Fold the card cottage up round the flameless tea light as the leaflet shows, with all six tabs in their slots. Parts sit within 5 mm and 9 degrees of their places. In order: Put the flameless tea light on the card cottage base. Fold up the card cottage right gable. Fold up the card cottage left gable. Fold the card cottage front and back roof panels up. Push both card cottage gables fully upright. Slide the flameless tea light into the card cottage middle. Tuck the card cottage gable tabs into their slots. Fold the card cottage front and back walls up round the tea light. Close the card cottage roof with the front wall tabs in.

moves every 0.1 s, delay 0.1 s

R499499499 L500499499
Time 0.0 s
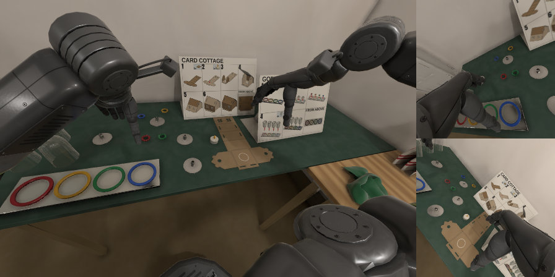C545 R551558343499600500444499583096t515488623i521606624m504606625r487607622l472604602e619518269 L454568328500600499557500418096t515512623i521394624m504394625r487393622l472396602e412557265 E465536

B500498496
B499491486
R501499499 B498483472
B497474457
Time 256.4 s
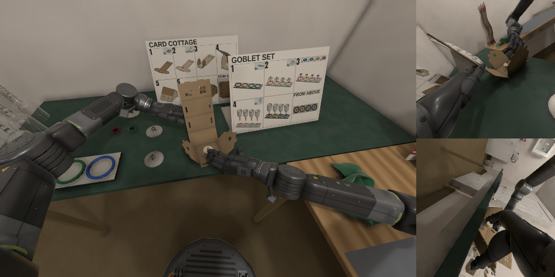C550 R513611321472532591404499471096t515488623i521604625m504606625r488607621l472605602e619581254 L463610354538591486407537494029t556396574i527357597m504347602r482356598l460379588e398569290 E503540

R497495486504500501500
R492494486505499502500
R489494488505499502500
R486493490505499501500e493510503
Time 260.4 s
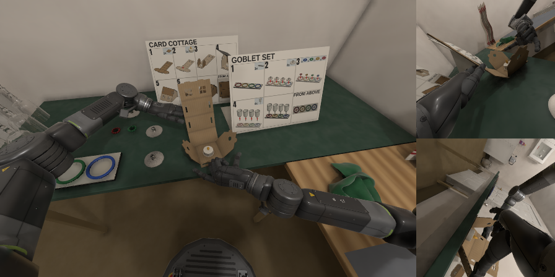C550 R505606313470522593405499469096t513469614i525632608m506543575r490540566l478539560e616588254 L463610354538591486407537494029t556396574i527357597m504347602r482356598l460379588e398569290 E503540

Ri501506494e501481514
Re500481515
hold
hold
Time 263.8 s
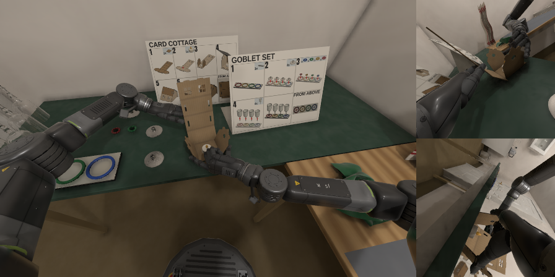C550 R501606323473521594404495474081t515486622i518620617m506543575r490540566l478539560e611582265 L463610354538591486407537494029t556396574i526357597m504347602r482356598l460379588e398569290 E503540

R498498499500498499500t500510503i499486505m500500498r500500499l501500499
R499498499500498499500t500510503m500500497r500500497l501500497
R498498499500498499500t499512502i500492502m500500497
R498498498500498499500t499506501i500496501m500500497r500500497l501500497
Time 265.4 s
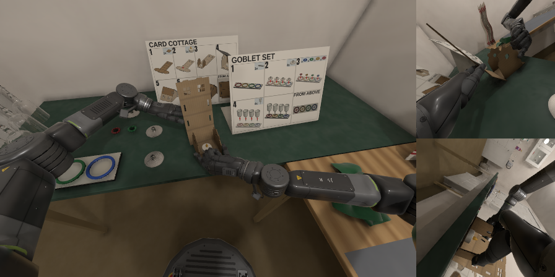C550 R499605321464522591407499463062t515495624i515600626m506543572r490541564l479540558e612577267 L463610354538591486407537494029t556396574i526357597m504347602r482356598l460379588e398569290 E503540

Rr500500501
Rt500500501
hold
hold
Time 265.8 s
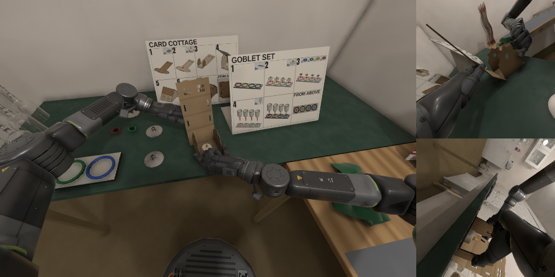C550 R499605321464521591407499463063t515494624i515600626m506543573r490541565l479540559e612577267 L463610354538591486407537494029t556396574i526357597m504347602r482356598l460379588e398569290 E503540

hold
Lt500501501
hold
hold
hold
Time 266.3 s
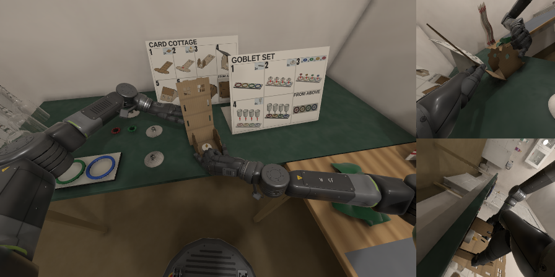C550 R499605321464521591407499463063t516494625i515600626m506543573r490541565l479540559e612577267 L463610354538591486407537494030t556397575i526357597m504347602r482356598l460379588e398569290 E503540

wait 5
L501498497499500500500
L502497495497499500500
L502496492496500500500
Ri499500500 L502496491496501500500
L503495490497502499500
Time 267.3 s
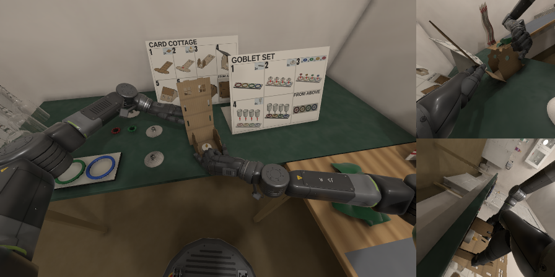C550 R499605321464521591407499463063t516494625i515600626m506543573r490541565l479540559e612577267 L464610352538591483407537492030t556397575i526357597m504347602r482356598l460379588e398569290 E503540

L504494489497501499500
L504494488497501500500
L503495488496501500500
L504496488496502500500
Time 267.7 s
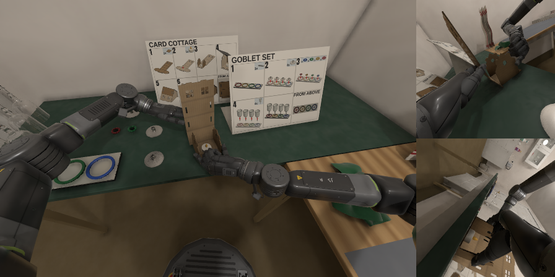C550 R499605321464521591407499463063t516494625i515600625m506543573r490541565l479540559e612577267 L465608348538590478408537492030t556397575i526357597m504347602r482356598l460379587e396569289 E503540

L504496489496502499500
L504496490497502499500e499497500
L503497491497502500500
L502498492497501500500
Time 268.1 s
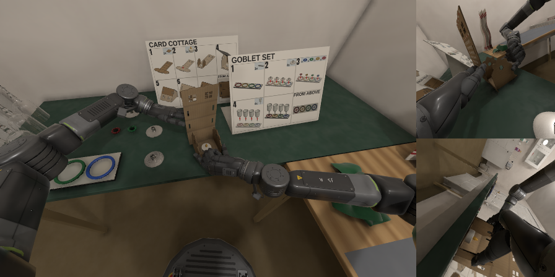C550 R499605321464521591407499463063t516494625i515600625m506543573r490541565l479540559e612577267 L466607344538588472408538492030t556397575i526357597m504347602r482356598l460378587e395568288 E503540

L502499494497501500500l500499498
L501500496498501500500
L501499498499501500500
hold
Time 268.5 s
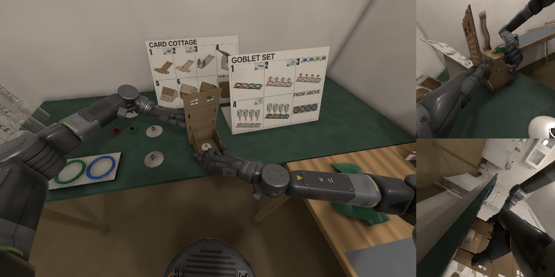C550 R499606321464521591407499463063t516494625i515600625m506543573r490541565l479540559e612577267 L467607342538587469408537492030t556397575i526357597m504347602r482356598l461379588e395569289 E503540

hold
L501500498
L501500497499501500500
L501501495498501500500
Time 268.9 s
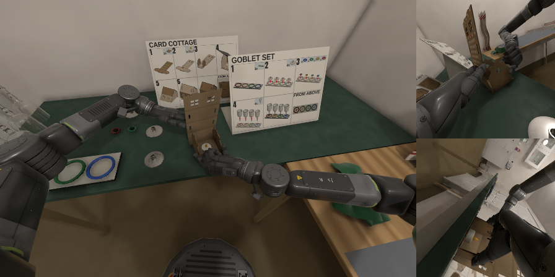C550 R499606321464521591407499463063t516494625i515600625m506543573r490541565l479540559e612577267 L467607341538587468408537492030t556397575i526357597m504347602r482356598l461379588e396569289 E503540

L501501494497501500500
L502501493497501500500
L502500494497502500500
L503500494497502500500
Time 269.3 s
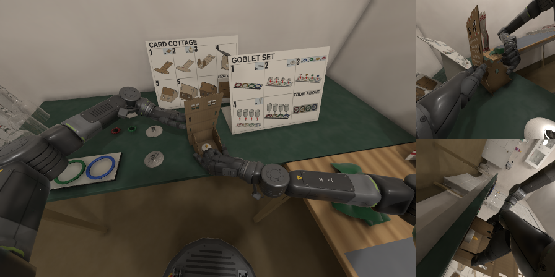C550 R499606321464521591407499463063t516494625i515600625m506543573r490541565l479540559e612577267 L467608340538586464408537492030t556397575i526357597m504347602r482356598l461379588e396569289 E503540

L502500495497501500500
L502499496
hold
hold
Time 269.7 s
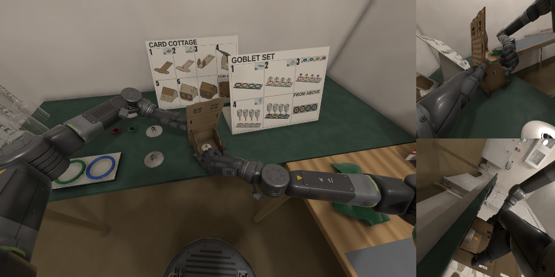C550 R499606321464521591407499463063t516494625i515600625m506543573r490541565l479540559e612577267 L468608338537584461407537492030t556397575i526357597m504347602r482356598l461379588e396570289 E503540

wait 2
Rt501500500
Rt500499500i500501500
Rt500498499i500502499
Rt500498499i500503499
hold
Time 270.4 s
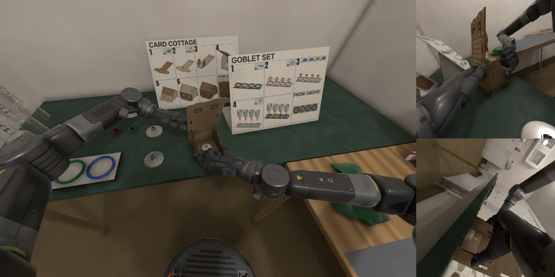C550 R499606321464521591407499463065t516492624i515600625m506543573r490541565l479540559e612577267 L468608338537584461407537492030t556397575i526357597m504347602r482356598l461379588e396570289 E503540

Rt500498500i500504499
Ri500503499
Rt499500500
hold
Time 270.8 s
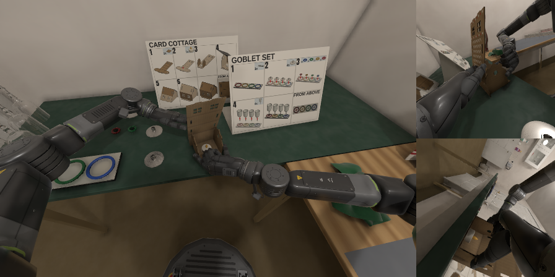C550 R499606321464521591407499463069t516489624i515604624m506543573r490541565l479540559e612577267 L468608338537584461407537492030t556397575i526357597m504347602r482356598l461379588e396570289 E503540

hold
hold
Rt500501500
Ri500499500
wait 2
Rt500502500
Rt500503500i500499500
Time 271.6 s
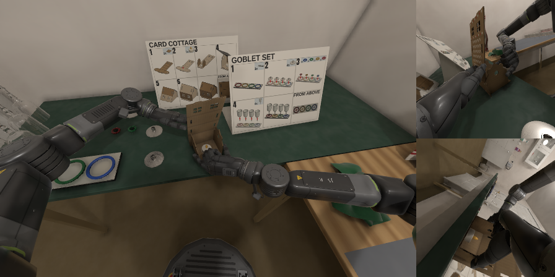C550 R499606321464521591407499463069t516490623i515604624m506543573r490541565l479540559e612577267 L468608338537584461407537492030t556397575i526357597m504347602r482356598l461379588e396570289 E503540

Rt500505501
hold
Rt499503501i500499500
Ri500497501
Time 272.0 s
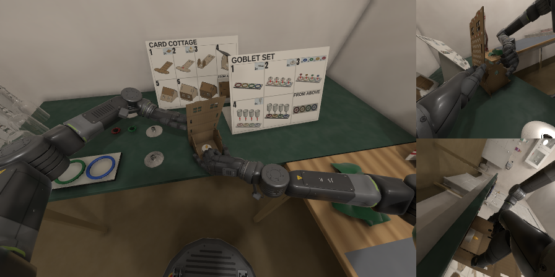C550 R499606321464521591407499463065t516494624i515603624m506543573r490541565l479540559e612577267 L468608338537584461407537492030t556397575i526357597m504347602r482356598l461379587e396570289 E503540

Ri500495501
Ri500493502
Rt500501500i500493502
Ri500493502
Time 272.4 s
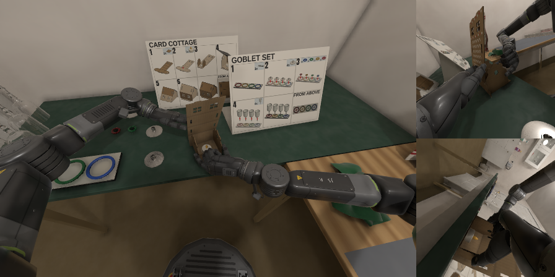C550 R499606321464521591407499463062t516494624i515598625m506543573r490541565l479540559e612577267 L468608338537584461407537492030t556397575i526357597m504347602r482356598l461379587e396570289 E503540

Ri500494501
Ri500495501
hold
hold
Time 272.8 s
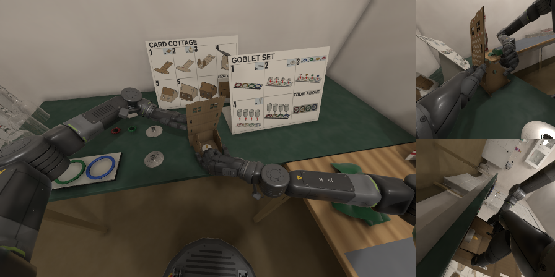C550 R499606321464521591407499463059t516494624i515593626m506543573r490541565l479540559e612577267 L468608338537584461407537492030t556397575i526357597m504347602r482356598l461378587e396570289 E503540

hold
Ri500499500
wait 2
Ri500501500
Rt500501500
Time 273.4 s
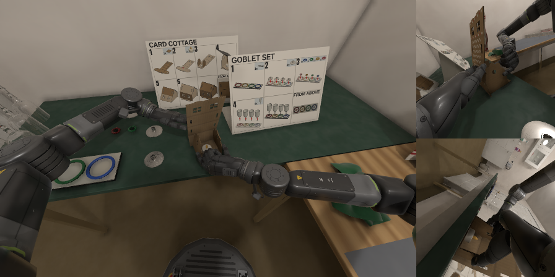C550 R499606321464521591407499463059t516495624i515592627m506543573r490541565l479540559e612577267 L468608338537584461407537492030t556397575i526357597m504347602r482356598l460378587e396570289 E503540

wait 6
Rt501501500
hold
Ri501500500
hold
hold
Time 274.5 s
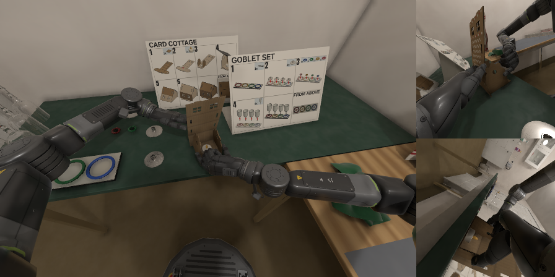C550 R499606321464521591407499463059t516495624i516594627m506543573r490541565l479540559e612577267 L468608338537584461407537492030t556397575i526357597m504347602r482356598l460378587e396570289 E503540

Ri499500500
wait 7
Ri501499500
Rt500501501
hold
